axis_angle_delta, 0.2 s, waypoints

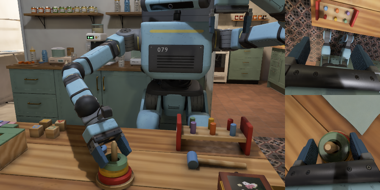R 832 -158 75, 45 60 -67, 80 -60 0, 73. L 599 166 421, 0 0 -100, 0 -100 0, 94. Camera 1405 2 410, -96 -14 -26, -14 99 0

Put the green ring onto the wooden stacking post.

right position: 0.0 0.0 -0.3; gripper: 8.7
left position: 0.0 0.0 0.0
